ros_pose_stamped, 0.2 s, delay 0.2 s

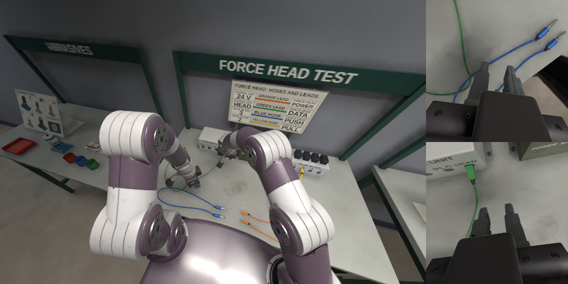R 516 87 982, 36 0 -93, 1 -100 0, 26. L 309 195 995, 13 -16 -98, -79 -62 0, 26. Base. Camera 21 27 1638, 65 19 -73, 29 -96 0
right_pose: {position: {x: 0.5160, y: 0.0867, z: 0.9824}, orientation: {x: -0.983, y: -0.004, z: -0.182, w: 0.000}}
right_gripper: {position: 0.0258}
left_pose: {position: {x: 0.3092, y: 0.1953, z: 0.9948}, orientation: {x: 0.895, y: -0.435, z: 0.092, w: 0.043}}
left_gripper: {position: 0.0258}
base: {forward: 0.0000, left: 0.0000, turn_left: 0.000}

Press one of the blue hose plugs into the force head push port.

right_pose: {position: {x: 0.5142, y: 0.0856, z: 0.9838}, orientation: {x: -0.983, y: -0.004, z: -0.184, w: 0.002}}
left_pose: {position: {x: 0.3076, y: 0.1936, z: 0.9958}, orientation: {x: 0.895, y: -0.435, z: 0.092, w: 0.041}}
base: {forward: -0.0382, left: -0.0470, turn_left: 0.001}
